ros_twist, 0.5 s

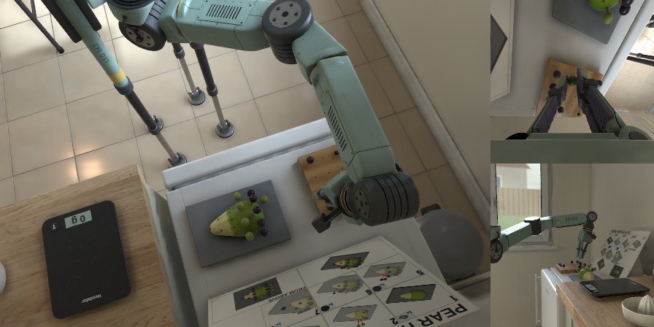R 794 76 958, -29 1 -96, -96 -5 29, 15. Base. Camera 861 -132 1699, -30 14 -94, 59 81 -6

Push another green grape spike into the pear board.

twist: {linear: {x: -0.002, y: -0.091, z: -0.034}, angular: {x: -0.57, y: 0.20, z: -0.27}}
gripper: {position: 0.012}
cmd_vel: {linear: {x: 0.000, y: 0.000}, angular: {z: 0.000}}
